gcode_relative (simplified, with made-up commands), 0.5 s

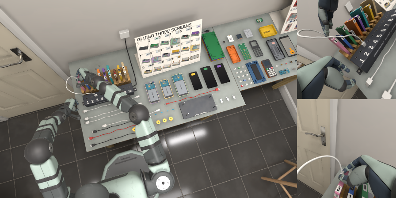R 705 84 187, 6 66 -75, 100 -1 7, 1, tips 13 30 104, 13 50 105, 6 38 52, -8 36 47. L 570 142 93, -3 -13 -99, -98 21 0, 13, tips 12 -22 104, 13 -57 106, 5 -36 62, -8 -34 56. Base. Camera 200 -170 1253, 25 -9 -96, -28 -96 2

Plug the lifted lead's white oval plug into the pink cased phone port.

T1 G91 G1 X-0.5 Y-1.9 Z-0.5 A2.6 B2.3 C0.1 S0.5
T1 M100 (thumb) -0.1 8.3 -3.9
T1 M100 (index) 1.6 -8.6 -4.8
